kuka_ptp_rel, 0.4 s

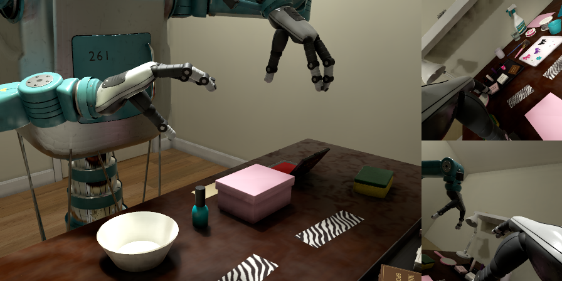R joints 25 51 -45 132 -26 -18 89, 463 -71 217, 49 69 -53, 58 19 79, 96, tips 15 -12 123, 21 106 124, 4 106 125. L joints 94 46 -76 122 56 -90 73, 508 162 243, 0 0 -100, -100 0 0, 96, tips 15 12 123, 21 -106 124, 4 -106 125. Torso joints 255. Camera 932 -492 367, -67 68 -31, 71 70 1

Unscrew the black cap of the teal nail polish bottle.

R: PTP_REL {A1 -7.01, A2 -0.01, A3 1.25, A4 1.92, A5 6.94, A6 -11.22, A7 21.63}
L: PTP_REL {A1 -0.06, A2 -0.01, A3 -0.03, A4 -0.05, A5 -0.05, A6 0.06, A7 -0.02}
